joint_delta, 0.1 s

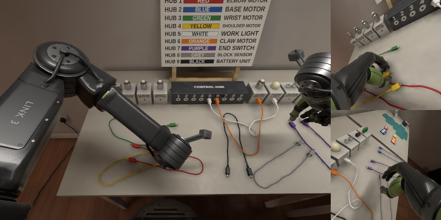R joints 114 73 -119 120 -114 107 -46, 383 -431 144, 3 1 -100, 0 -100 -1, 22, tips 15 28 124, 24 65 125, 6 66 125, -10 41 66, -21 39 59. L joints 92 2 -120 120 -127 93 -31, 348 -2 15, 1 -3 -100, -92 -39 0, 22, tips 15 -28 125, 24 -66 125, 6 -66 125, -10 -41 66, -21 -39 60. Torso joints 388. Base. Head 0 52. Camera 97 -3 550, 62 0 -79, 0 -100 0

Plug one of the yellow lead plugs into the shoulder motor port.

R500500500500500500500501t500500500i500500500m500501501r500500500l501500500 L501509494516495503508499t500500500i499500500r500500500l500500500 B500500500
